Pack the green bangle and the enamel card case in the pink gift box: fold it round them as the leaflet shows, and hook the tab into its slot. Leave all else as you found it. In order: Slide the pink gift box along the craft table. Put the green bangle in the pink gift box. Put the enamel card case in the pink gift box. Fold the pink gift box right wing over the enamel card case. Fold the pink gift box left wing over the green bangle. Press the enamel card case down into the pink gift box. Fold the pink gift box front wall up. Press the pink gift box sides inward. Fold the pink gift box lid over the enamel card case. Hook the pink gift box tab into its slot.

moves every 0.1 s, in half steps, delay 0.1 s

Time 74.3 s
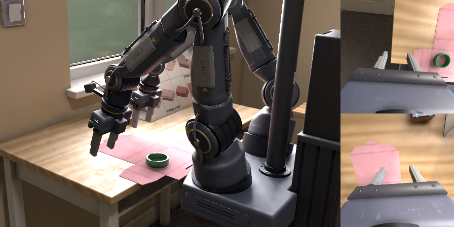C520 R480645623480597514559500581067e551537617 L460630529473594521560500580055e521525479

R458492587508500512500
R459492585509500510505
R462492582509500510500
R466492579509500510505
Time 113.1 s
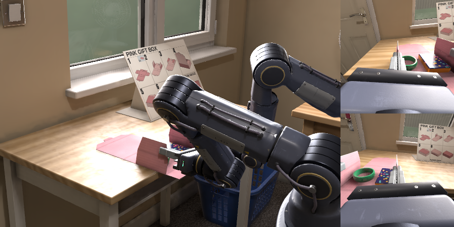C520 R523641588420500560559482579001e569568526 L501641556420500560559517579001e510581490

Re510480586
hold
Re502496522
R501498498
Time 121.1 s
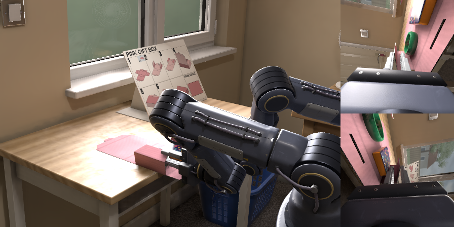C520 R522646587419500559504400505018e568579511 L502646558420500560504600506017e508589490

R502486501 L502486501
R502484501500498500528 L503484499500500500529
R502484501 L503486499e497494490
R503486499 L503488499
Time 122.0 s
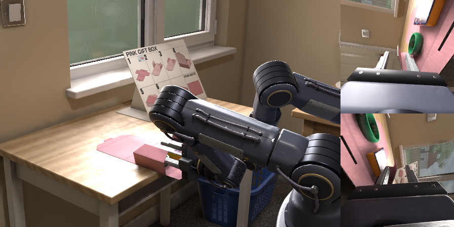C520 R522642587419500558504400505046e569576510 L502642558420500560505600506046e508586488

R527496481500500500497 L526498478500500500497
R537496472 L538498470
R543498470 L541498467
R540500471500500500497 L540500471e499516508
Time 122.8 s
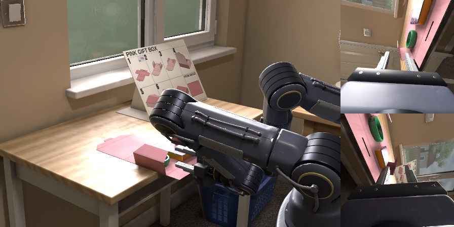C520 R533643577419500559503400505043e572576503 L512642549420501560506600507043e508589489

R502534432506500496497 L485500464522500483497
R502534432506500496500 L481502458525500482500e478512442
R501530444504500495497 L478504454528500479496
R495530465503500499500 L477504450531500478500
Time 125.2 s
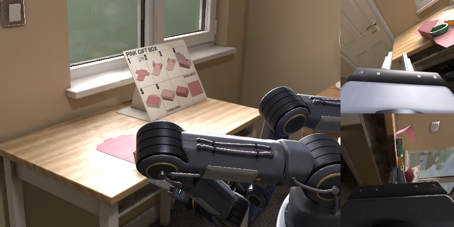C520 R524659563419500559500400499002e572588495 L497646515420500561550557565027e501591443

hold
hold
R502496501497500497500 L502498501506500496500
R502496501493500491500 L501500498509500493500
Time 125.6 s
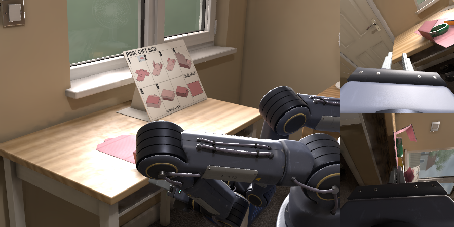C520 R524659564419500559499400500001e572588496 L497646515420500561550557565027e501591443

R502492501487500484500 L501500498513500490500
R502492501485500479500 L501500498515500489500
R500490500480500475500 L501500498515500489500
R500490500477500471500 L500500496516500487500
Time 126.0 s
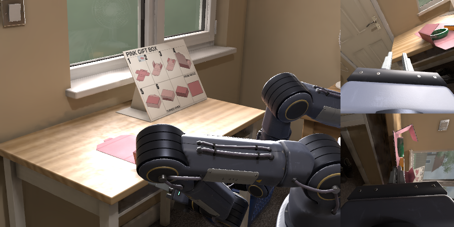C520 R524658564420513559489401507001e574578498 L496646515420500561553548570027e501593441

R498488499476500469500 L500500496518500488500
R497488501476500469500 L500500496521500487500
R498488504476500469500 L501502498521500485500
R498490506476500469500 L499502497520500482500e504514474
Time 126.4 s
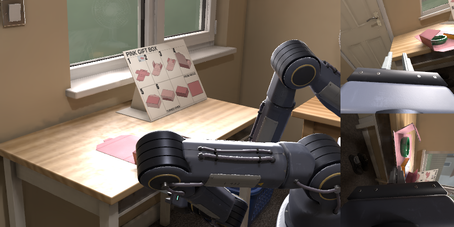C520 R523656563426538555469408522001e579560506 L496646514420499560557534575027e502595437

R498490506478500469500 L499500497522500483500
R498490506478500469500 L498500495522500483500
R500494504476500469500 L500504496524500484500
R500492506476500469500e529478509 L500500496525500482500
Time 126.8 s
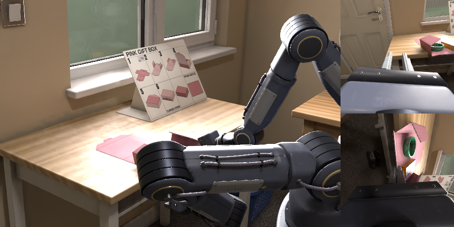C520 R522654564436562547450421536001e585547515 L495647513420500560560514579027e503598432

R498492506476500469500 L500500496525500480500
R496492505478500469500 L498500495525500480500
R494492504478500469500 L498500495527500481500
R494496504476500469500 L498504495527500481500
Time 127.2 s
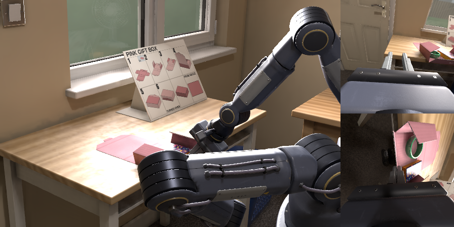C520 R521653565452580535435441547001e589544515 L494647512420500560560492580027e504600427

R496496505478500469500 L500502496527500481500
R496496505478500469500e472522517 L500502496528502479500
R496496505478500469500 L498502495528500479500
R495498507476502469500 L498502495528500479500
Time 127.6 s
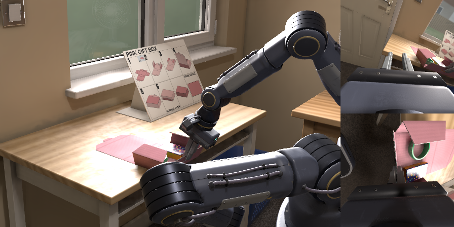C520 R520652566471593521424464555001e585547517 L494648511420499560557468576027e506603423

R495498507478502469500 L498502495528500479500
R495500507478500469500 L498502495528500479500
R494500504477500471500 L498502495528500479500
R493500506477500471500e459552552 L497502497528500479500
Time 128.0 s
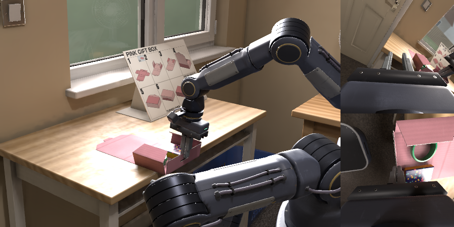C520 R518651567492600505420491559001e578553526 L493649510420499560550445567027e508606418

R495500507478500469500 L498502495527500481500
R495500507478500469500 L498500495527500481500
R495500507478500469500 L500500496527500481500
R493502506477500471500 L499502497527500481500
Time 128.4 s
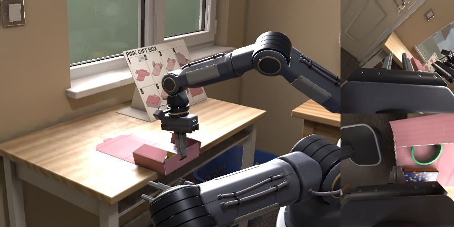C520 R517651569514598489421518558001e570564537 L492650509420499559541426554027e511610413

R496504505478500474500 L499502497525502480500
R498506504483500478500 L498502495525502482500
R499508502486500481500 L500500496525500482500
R502508501488500487506 L500500496522500483500e516520481
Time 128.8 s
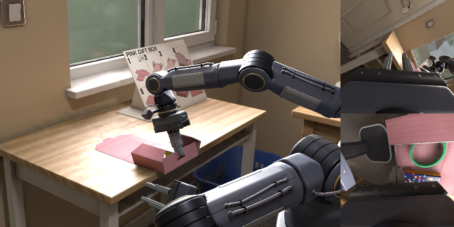C520 R515651570531592476426539554001e565578550 L491650508420499560529413539027e514613409

R504506500495500496500 L499500497522500483500
R508502497504502506506 L500502496521500485500
R509500493511502515500 L500500496521500485500
R512500492517500522500 L500500496519500486500
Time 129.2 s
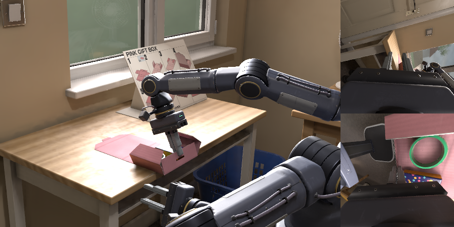C520 R515652570533591474427542554002e564582552 L491651507420500559518405524027e517616406

R512498492521500528500e524414425 L500500496519500486500
R514498493523500529500 L500500496518500488500
R512498492522500531500 L500500496516500487500
R511498494521498528500 L501500498515500489500
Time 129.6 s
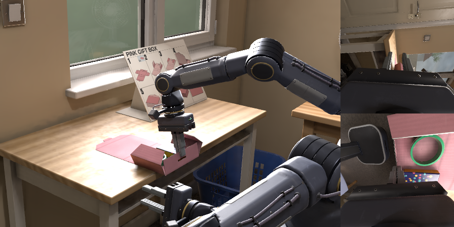C520 R516651569516598487422521558001e569565538 L490651506419500559508401511027e519618403

R510498496519500523500 L501500498513500490500
R508498497514500519500 L501500498512500492500
R507498499509500510500
L502498501
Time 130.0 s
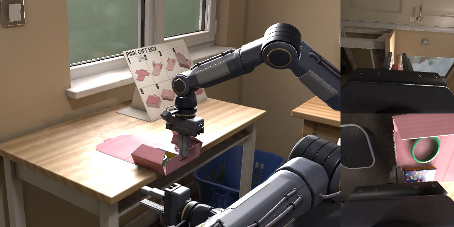C520 R518651568498600500420499559001e576555529 L490652506419500559501400501027e521620401

L502498501500500500500
R502500501500500500500
hold
hold
R502496501
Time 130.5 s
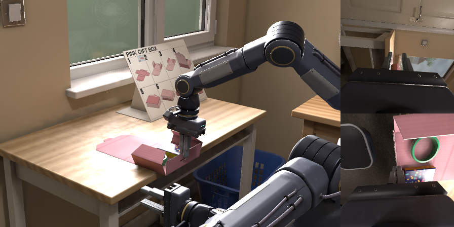C520 R518651568496600501420496559001e577554528 L490652506419500559500400500027e521621401

R502494501
R503494503500492500500
R505496504500486500500
R506498507500480500500
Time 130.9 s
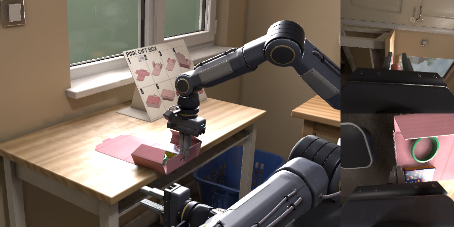C520 R518651568497600501418496556001e577554528 L490652506419500559500400500027e521621401

R505500509500476500500
R504500512500474500500e497500512
R502498512500472500500
R502498512500470500500
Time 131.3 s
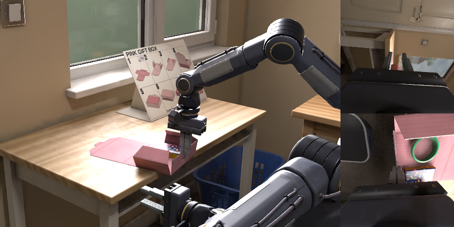C520 R518651570496600501409497542001e577553531 L490652506419500559500400500027e521620401

R504498512500468500500
R503498514500466500500
R500498515500462500500
R497498518500462500500
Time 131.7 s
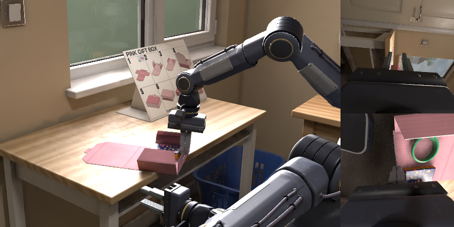C520 R519651572497600500402497519001e578552535 L490652506419500559500400500027e521620401

R496498516500462500500e498504521
R495498517502462501500
R495498517500460500500
R492496519500460500500
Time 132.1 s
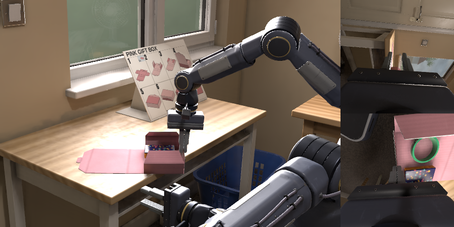C520 R517651576497600499400497492001e577553540 L490652506419500559500400500027e521620401

R492496519500460500500
R490498515502460501500
R489498517499462502500e494514519
R488500514500462500500
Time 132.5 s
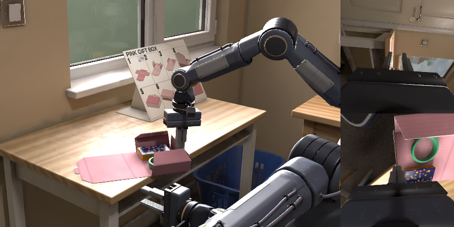C520 R515650579497600498407497465001e577554546 L490652506419500559500400500027e521620401

R488500514500464500500
R487500512500466500500
R488498513500466500500
R487500510500468500500
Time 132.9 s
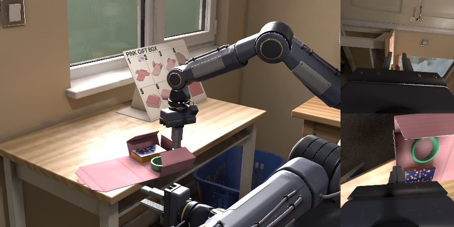C520 R512651582498600497418497442001e576557550 L490652506419500559500400500027e521620401

R486498507499470502500
R487498505499474502500
R489498506500476500500
R491500507500478500500
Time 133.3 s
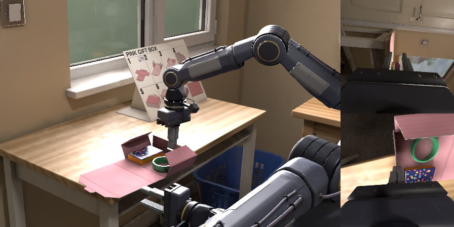C520 R509651584498600497432496427001e575559553 L490652506419500559500400500027e521620401

R491498505500482500500
R496500505497490503500e502504520
R501500503496496505500
R503500503496500505500
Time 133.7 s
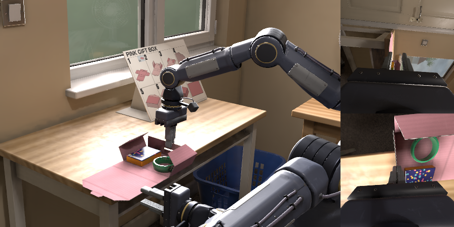C520 R507651585497600495440495420001e574562556 L490652506419500559500400500027e521620401

hold
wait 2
R503498499500500500514
R503498499500500500510
hold
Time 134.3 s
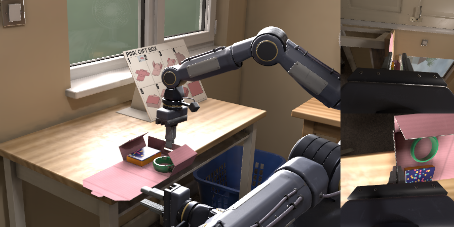C520 R507651585496600494440493420001e575561558 L490652506419500559500400500027e521620401

hold
hold
hold
R502496501
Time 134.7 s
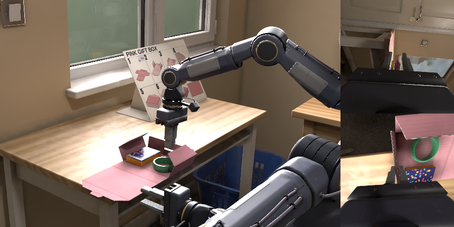C520 R507651585496600494440493420011e575561558 L490652506419500559500400500027e521620401

R502484501e508498512
R501470503
R503460503
R501460503500500500503
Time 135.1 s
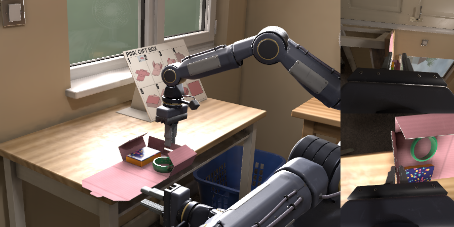C520 R507648585497600494440493420011e576560559 L490652506419500559500400500027e521621401

R497474501497506501500
R490486503496514505500
R488496504493520506497
R483494504493524506500
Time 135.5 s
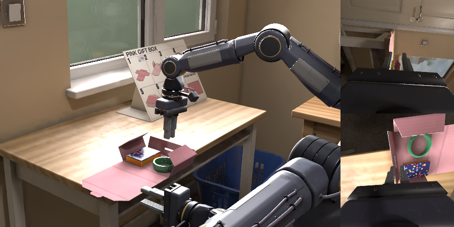C520 R506643585495600493437491423014e577559560 L490652506419500559500400500027e521621401

R481494505493526506497
R479494504493528508500
R476494505493530508497
R474494505490532509500
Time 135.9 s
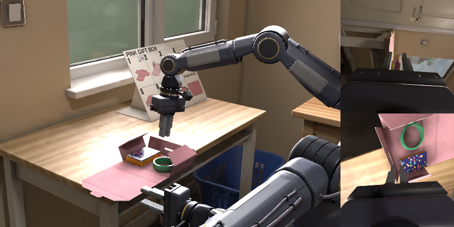C520 R501642586489599489425485436011e577561562 L490652506419500559500400500027e521621401

R472492506490534509500
R474492507490534509500 L504498502500500500503
R474490507490534509500 L510498508
R474492507490534509497 L517498518500500500497
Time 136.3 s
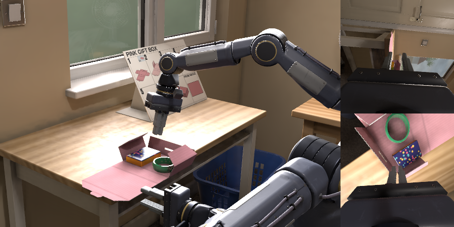C520 R495641587481597486413476457006e576563563 L490652506419500559500400500027e521621401

R474492507493532508500 L520498525
R475492507493530508500 L522496531
R479492504493528508500 L525496534
R481492505493526508500 L529494535500500500497
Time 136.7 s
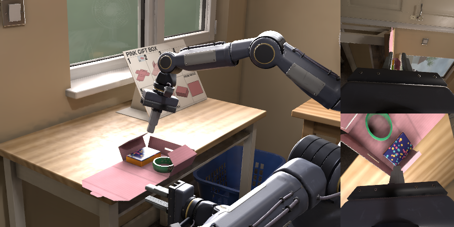C520 R490640588472595486407470479000e575565564 L493652510419500559500400500024e519625405

R483494504493522506500 L532494539
R485494505494518504500 L532494539500500500497
R486498503494518504500 L534494544
R484502502496518505500 L536494545500500500497
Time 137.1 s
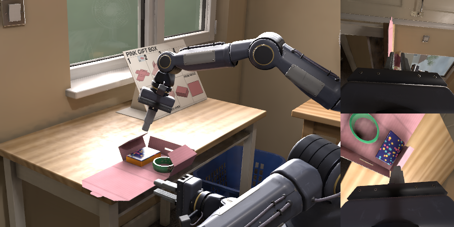C520 R485639589466593486406465496000e575566564 L499651518419500559500400500018e515631414

R480504502495522507500 L537494547
R475504503493526508500 L535494547500500500497
R471504503491532507500 L534494548
R470506505491532507500 L535496547500500500497
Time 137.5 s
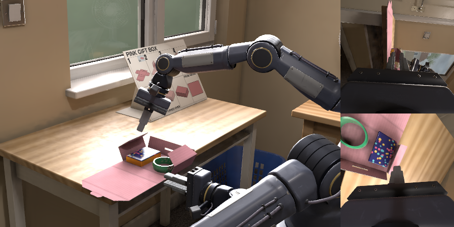C520 R481639590461591488408462512000e573568564 L505650528420500559500400500012e512640426

R468506504490532509500 L535496547
R468506504492534510500 L537496547e506538565
R471506503493532508500 L536496545
R473504502493528508500 L535494542501500503497e501516567
